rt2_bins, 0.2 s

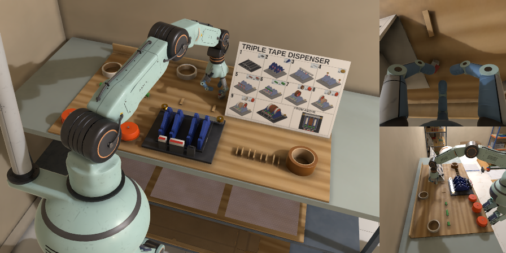R 636 -188 43, 0 -9 -100, 64 77 -6, 32, tips 0 -25 131, 20 12 131, -20 12 131. Base. Camera -612 -445 1035, 69 21 -69, 32 -95 3

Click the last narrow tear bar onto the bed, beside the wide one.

0 129 126 125 128 128 128 200 128 128 129 129 129 129 127 129 129 128 128 128
